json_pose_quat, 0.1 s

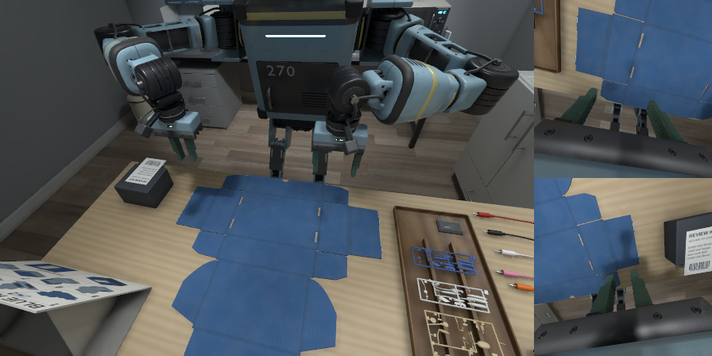R 484 -230 184, 0 0 -100, 0 -100 0, 25. L 448 149 159, 0 0 -100, 0 -100 0, 81. Base. Camera 942 124 602, -69 -21 -70, -23 97 -7
{"right": {"position": [0.484, -0.230, 0.184], "rotation": [0.001, 1.000, -0.002, -0.001], "gripper": 0.025}, "left": {"position": [0.448, 0.149, 0.159], "rotation": [0.000, -1.000, -0.001, 0.002], "gripper": 0.081}, "base": [0.000, 0.000, 0.000]}

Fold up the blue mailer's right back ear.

{"right": {"position": [0.521, -0.225, 0.163], "gripper": 0.000}, "left": {"position": [0.472, 0.113, 0.128], "rotation": [-0.002, -1.000, -0.001, -0.002], "gripper": 0.086}}
